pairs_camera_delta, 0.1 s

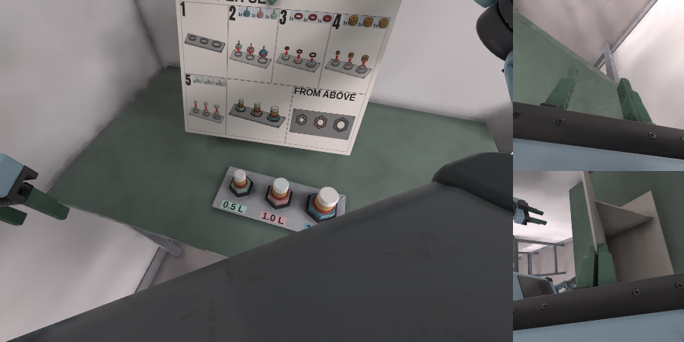R 31 -327 382, -71 56 42, 16 -45 88, 3. L -348 69 325, 0 54 84, -99 12 -7, 56. Base. Camera 455, 0 -54 -84

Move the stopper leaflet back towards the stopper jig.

R: position x=+2 y=+0 z=-1 rotation rx=-0.3 ry=-0.1 rz=+0.1 grip=-3 | L: position x=+1 y=+0 z=-1 rotation rx=+0.0 ry=-0.1 rz=+0.1 | base forward=+0 left=+5 turn_left=+0.7
